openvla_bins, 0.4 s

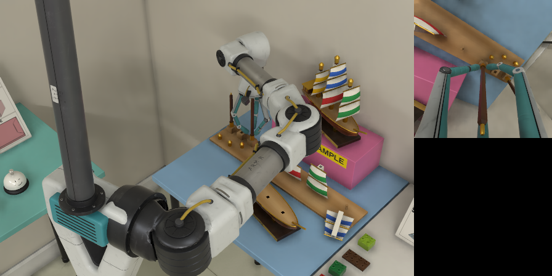R 137 -26 1785, 4 75 66, -67 -46 58, 19, tips 0 -16 200, 14 8 200, -14 8 200. Base. Camera 1230, -4 -75 -66

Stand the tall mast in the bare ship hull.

128 128 128 128 128 128 13 128 133 128 124 125 128 132 125 128 128 128 128
